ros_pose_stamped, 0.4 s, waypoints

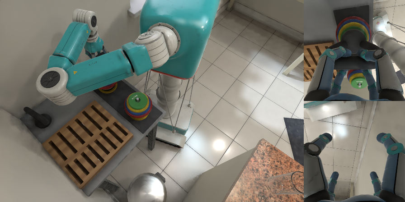R 152 -333 668, 0 0 -100, 53 -85 0, 109, tips 0 -61 123, 61 0 123, 0 62 124, -61 0 123. L 333 204 982, 0 -1 -100, 28 -96 1, 25, tips 0 17 122, 17 0 121, 0 -21 122, -21 0 122. Base. Camera -93 686 1670, 14 -45 -88, -94 -33 2
right_pose: {position: {x: 0.1516, y: -0.3335, z: 0.6676}, orientation: {x: 0.961, y: 0.276, z: 0.001, w: 0.000}}
right_gripper: {position: 0.1093}
right_thumb: {thumb_x: 0.0000, thumb_y: -0.0611, thumb_z: 0.1233}
right_index: {index_x: 0.0612, index_y: 0.0000, index_z: 0.1233}
right_middle: {middle_x: 0.0000, middle_y: 0.0616, middle_z: 0.1236}
right_ring: {ring_x: -0.0613, ring_y: 0.0000, ring_z: 0.1232}
left_pose: {position: {x: 0.3325, y: 0.2039, z: 0.9819}, orientation: {x: 0.990, y: 0.141, z: 0.000, w: 0.003}}
left_gripper: {position: 0.0254}
left_thumb: {thumb_x: 0.0000, thumb_y: 0.0175, thumb_z: 0.1220}
left_index: {index_x: 0.0173, index_y: 0.0000, index_z: 0.1213}
left_middle: {middle_x: 0.0000, middle_y: -0.0213, middle_z: 0.1216}
left_ring: {ring_x: -0.0211, ring_y: 0.0000, ring_z: 0.1215}
base: {forward: 0.0000, left: 0.0000, turn_left: 0.000}

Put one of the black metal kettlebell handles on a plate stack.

right_pose: {position: {x: 0.1516, y: -0.3332, z: 0.6678}, orientation: {x: 0.961, y: 0.276, z: 0.001, w: 0.000}}
right_gripper: {position: 0.1091}
right_thumb: {thumb_x: 0.0000, thumb_y: -0.0610, thumb_z: 0.1234}
right_index: {index_x: 0.0610, index_y: 0.0000, index_z: 0.1233}
right_middle: {middle_x: 0.0000, middle_y: 0.0614, middle_z: 0.1236}
right_ring: {ring_x: -0.0615, ring_y: 0.0000, ring_z: 0.1228}
left_pose: {position: {x: 0.3318, y: 0.2050, z: 0.9832}, orientation: {x: 0.983, y: -0.184, z: 0.003, w: -0.001}}
left_gripper: {position: 0.0101}
left_thumb: {thumb_x: -0.0010, thumb_y: -0.0048, thumb_z: 0.1082}
left_index: {index_x: -0.0105, index_y: 0.0020, index_z: 0.1033}
left_middle: {middle_x: -0.0040, middle_y: 0.0091, middle_z: 0.1019}
left_ring: {ring_x: 0.0114, ring_y: 0.0020, ring_z: 0.0988}
